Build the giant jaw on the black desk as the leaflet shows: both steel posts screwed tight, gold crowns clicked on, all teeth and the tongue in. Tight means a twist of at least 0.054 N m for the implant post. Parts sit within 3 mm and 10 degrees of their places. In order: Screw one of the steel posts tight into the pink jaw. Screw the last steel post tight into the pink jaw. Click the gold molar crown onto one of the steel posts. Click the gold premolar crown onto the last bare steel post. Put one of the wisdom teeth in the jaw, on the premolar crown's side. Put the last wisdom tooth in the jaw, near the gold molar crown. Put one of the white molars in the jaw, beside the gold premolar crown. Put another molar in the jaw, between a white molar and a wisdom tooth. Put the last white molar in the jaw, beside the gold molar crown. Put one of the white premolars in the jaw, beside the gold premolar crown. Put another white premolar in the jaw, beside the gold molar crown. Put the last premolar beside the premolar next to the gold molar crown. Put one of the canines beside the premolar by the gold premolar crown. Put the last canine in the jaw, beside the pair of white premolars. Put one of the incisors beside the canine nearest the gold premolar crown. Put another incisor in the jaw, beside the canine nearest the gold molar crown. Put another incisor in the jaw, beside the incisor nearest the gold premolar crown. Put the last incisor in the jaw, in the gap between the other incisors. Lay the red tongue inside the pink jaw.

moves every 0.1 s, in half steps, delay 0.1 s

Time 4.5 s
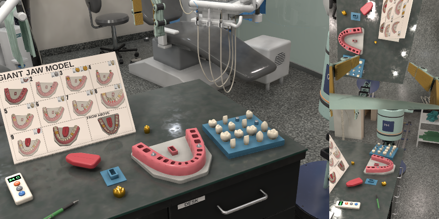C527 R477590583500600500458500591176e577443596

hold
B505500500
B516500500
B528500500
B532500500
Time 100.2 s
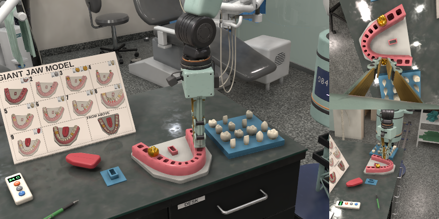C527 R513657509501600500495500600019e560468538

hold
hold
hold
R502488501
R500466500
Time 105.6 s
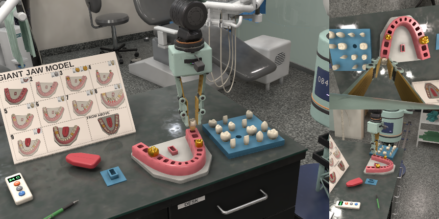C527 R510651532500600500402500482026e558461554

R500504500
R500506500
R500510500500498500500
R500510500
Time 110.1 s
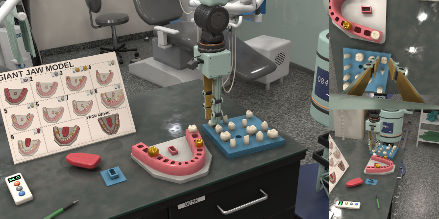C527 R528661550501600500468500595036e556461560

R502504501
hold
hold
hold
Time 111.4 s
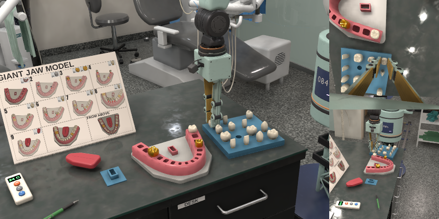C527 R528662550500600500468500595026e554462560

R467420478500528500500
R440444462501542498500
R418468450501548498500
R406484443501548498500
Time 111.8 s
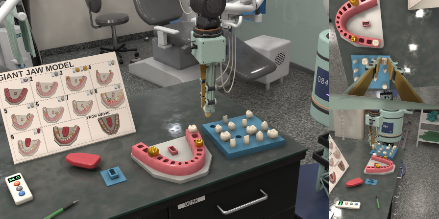C527 R522646546499600500485500599026e564452563

R401494439500548500500
R401498439499548504500
R402502441496548505500
R402504441496548505500
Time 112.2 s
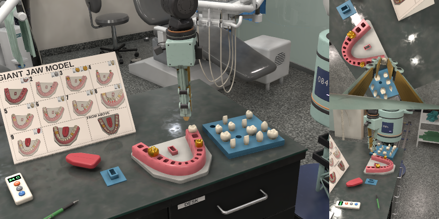C527 R503643534502600501519498598026e559459558

R402504441497548503500
R403508440499548504500
R404512442498548506500
R413524447498548506500
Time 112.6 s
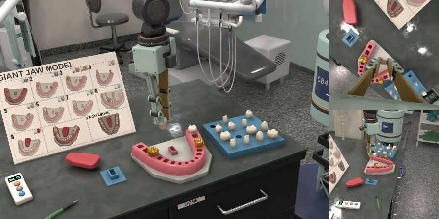C527 R483644522502600501552498586026e551469553

R428540455498548506500
R452544470498536506500
R479530486496518505500
R497510497496506505500
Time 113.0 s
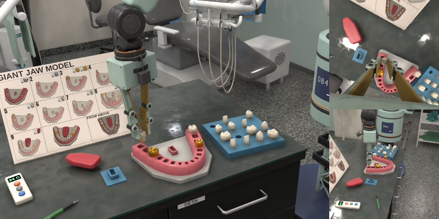C527 R468650513502600502576497565026e543483547

hold
hold
hold
hold
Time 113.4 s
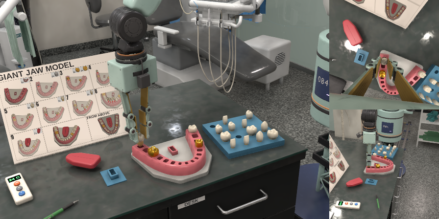C527 R468651513500600500578500563026e543482547

R498504499
R499506502500498500500
R499510502
R500510500
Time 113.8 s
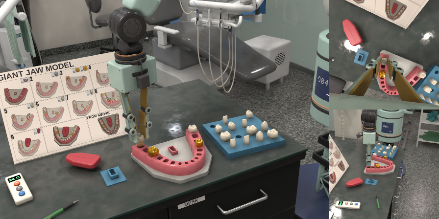C527 R467652513500600500577500563026e542483547

R500512500
R500512500
R500512500
R500512500
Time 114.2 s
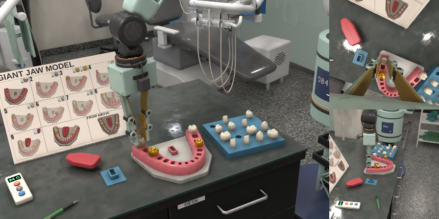C527 R468654513500600500577500564026e541485547

R500514500
R500512500
R499512502
R499508502
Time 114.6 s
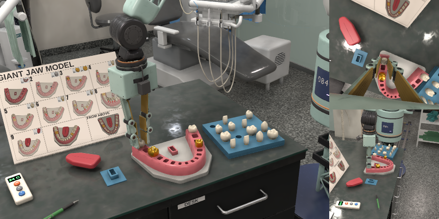C527 R467657513500600500577500564026e541486547

hold
hold
R500500500500500500500
hold
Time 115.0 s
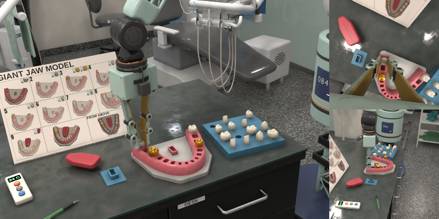C527 R467657513500600500577500564026e540486546

hold
hold
R500500500500500500515
R500500500500500500512
hold
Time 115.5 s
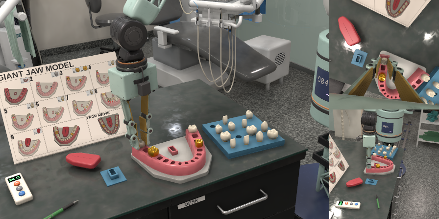C527 R467657513500600500577500563026e540486547

hold
hold
hold
R500496500
R499476502
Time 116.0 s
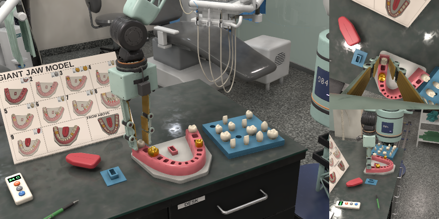C527 R467657513500600500577500563038e540486547

R508456502500496500500
R539456509500480500500
R571472514502462501500
R593486518502452501500
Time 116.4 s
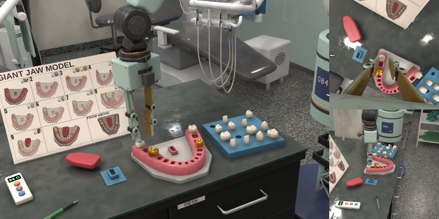C527 R472650514500600499571501570038e544480548

R601492518501452498500
R602496520501452496500
R602500520501452496500
R603500518503452497500
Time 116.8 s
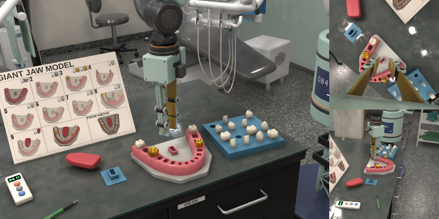C527 R493649518498600499542501591038e553469548

R600500520503454497500
R601500518501454496500
R600500520501452496500
R600504520502452494500
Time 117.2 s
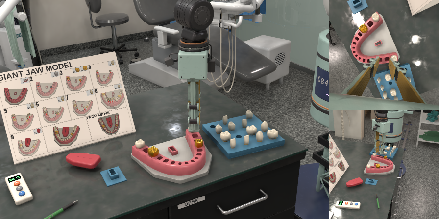C527 R514649522498600499510501599038e562460548

R598510519504452495500
R589520517501452496500
R571526512501458496500
R539522509501474496500
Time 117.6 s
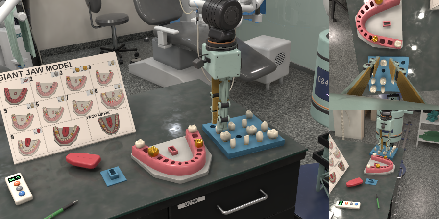C527 R533651525498600499475500597038e568456546

R513512504
hold
R498502499
hold
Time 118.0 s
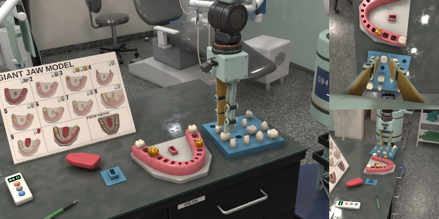C527 R536654526499600500468500595038e568457545

hold
R500530500
R500554500
R500552500
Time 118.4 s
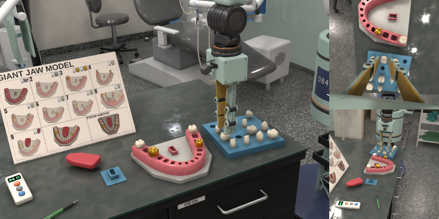C527 R536657526500600500468500595038e566458544

R502522501
R500504500
hold
R500500500
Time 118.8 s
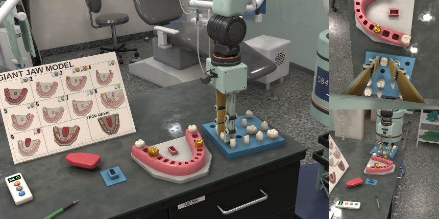C527 R536663526500600500468500595038e562464541

hold
R500500500500500500462
hold
hold
hold
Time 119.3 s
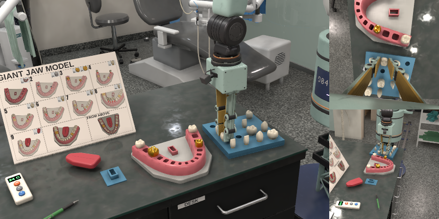C527 R536663526500600500468500595030e562464541

hold
hold
R500494500
R500460500
R500424500500494500500
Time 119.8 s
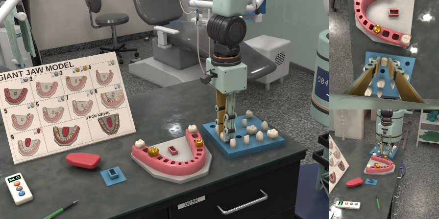C527 R536662526500600500468500595029e562464541

R498420499500474500500
R493444496502452499500
R480462490503440497500
R468466487501436498500
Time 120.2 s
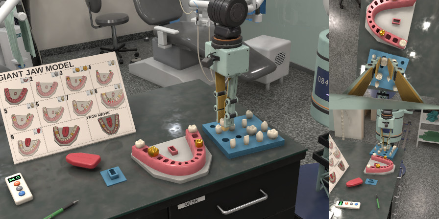C527 R536648526499600500452500588029e571453547

R457474482500436500500
R452486480500436500500
R448494479500438500500
R448500479499438502500
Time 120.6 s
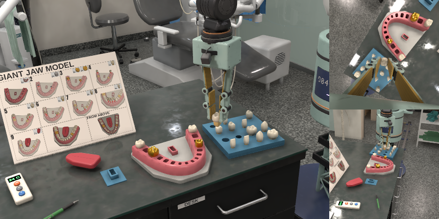C527 R528643522501600500418500557029e571452548

R450502478498438501500
R452506478499436502500
R455514483499436502500
R464522486499442504500
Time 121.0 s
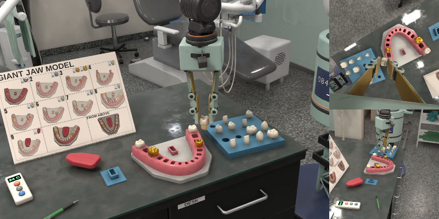C527 R517643518501600501401501515029e567456547

R481534493497464503500
R495540496497486503500
R500530500
R502516501499500502500
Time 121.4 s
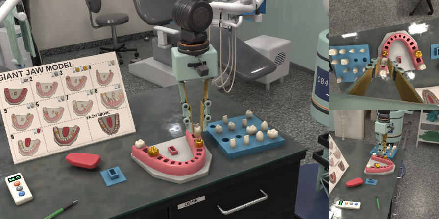C527 R512649516501600500401501487029e562462544

hold
hold
hold
hold
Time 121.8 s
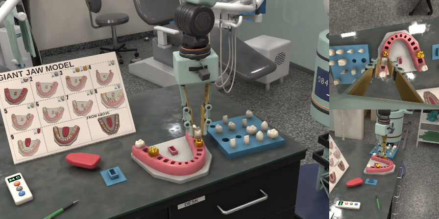C527 R513651516500600500401500487029e561463544

R501504498
R501508498
R501512498
R500512500
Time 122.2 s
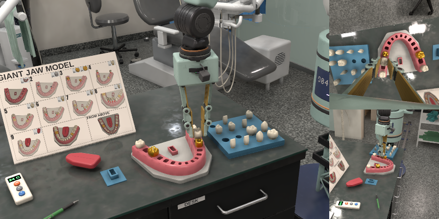C527 R513653516500600500401500487029e561463543

R500512500
R500512500
R500512500
R500512500
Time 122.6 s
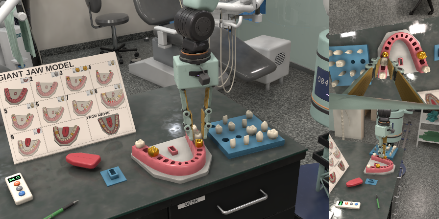C527 R513655516500600500401500487029e560465543

R500512500
R500512500
R500510500
hold
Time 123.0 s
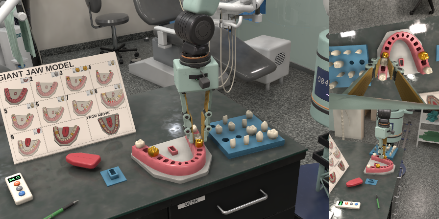C527 R513657516500600500401500487029e558467542

R500500500
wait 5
R500500500500500500514
R500500500500500500509
hold
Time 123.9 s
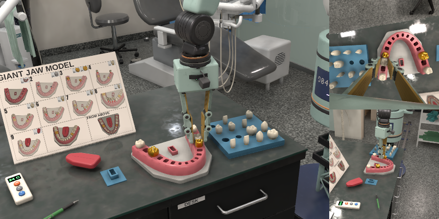C527 R513657516500600500401500487029e558467542

hold
hold
hold
R500488500
R500466500
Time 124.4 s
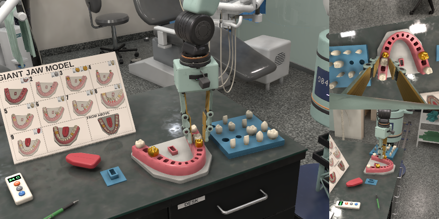C527 R513657516500600500401500487038e558467542

R513452504500512500500
R539462515500536500500
R564478524500556500500
R579490530501564498500
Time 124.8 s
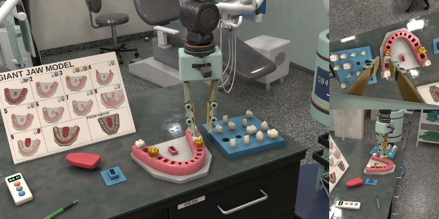C527 R518650517499600500400499503038e563460544

R581494531501564498500
R581500531501562498500
R583500531501562496500
R583502531501564496500
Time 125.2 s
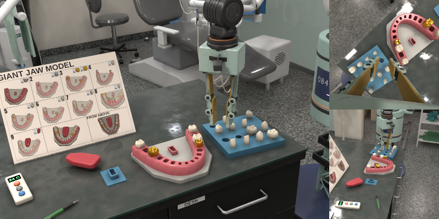C527 R534648524498600499412499547038e570454546

R580502533501564496500
R580506533501562496500
R575514529501562496500
R564524524501562496500
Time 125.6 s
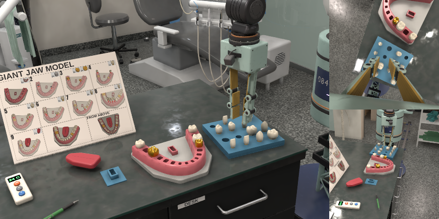C527 R551649530499600499442500582038e575450546

R545526517501552496500
R522518510501528496500
R507508504
R500502500
